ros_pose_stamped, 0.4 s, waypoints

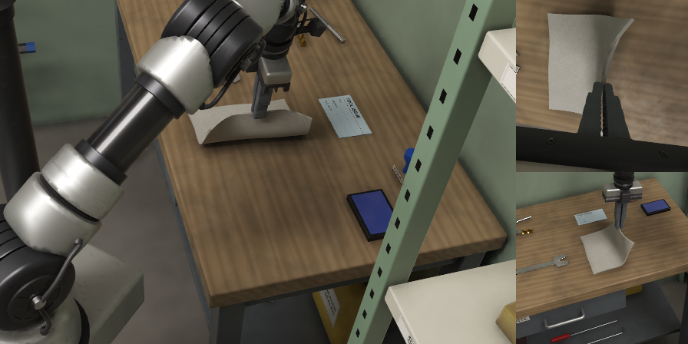R 38 635 929, -9 9 -99, 67 -73 -12, 4. Camera 458 -349 1868, -26 64 -72, 88 47 9
pose: {position: {x: 0.0380, y: 0.6349, z: 0.9292}, orientation: {x: -0.930, y: -0.361, z: 0.025, w: 0.057}}
gripper: {position: 0.0041}

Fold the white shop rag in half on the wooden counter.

pose: {position: {x: -0.0051, y: 0.6746, z: 0.9269}, orientation: {x: -0.921, y: -0.377, z: 0.037, w: 0.089}}
gripper: {position: 0.0000}
